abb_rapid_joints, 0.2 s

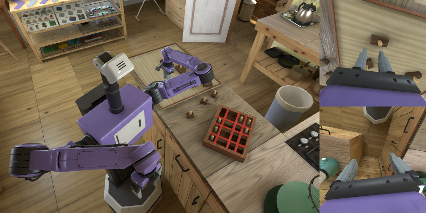R joints 170 31 41 106 4 -107 77, 392 -161 336, 0 0 -100, 0 100 0, 94. L joints 119 38 -111 128 99 -93 -70, -66 539 121, 1 0 -100, -94 33 -1, 34. Torso joints 760. Base. Camera 600 -337 1067, -42 50 -75, 77 64 0
T_ROB_R: MoveAbsJ [169.9,31.0,41.1,105.7,4.1,-106.7,76.9], vmax, fine, tool0;
T_ROB_R: g_MoveTo 94.0;
T_ROB_L: MoveAbsJ [119.2,38.0,-110.8,128.5,99.0,-93.0,-70.2], vmax, fine, tool0;
T_ROB_L: g_MoveTo 33.7;
Set_torso [759.7];
Set_base [0.0,0.0,0.0];

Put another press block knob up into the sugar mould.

T_ROB_R: MoveAbsJ [169.8,31.0,41.1,105.6,4.0,-106.6,76.8], vmax, fine, tool0;
T_ROB_L: MoveAbsJ [119.5,44.0,-109.9,128.9,101.2,-90.4,-78.7], vmax, fine, tool0;
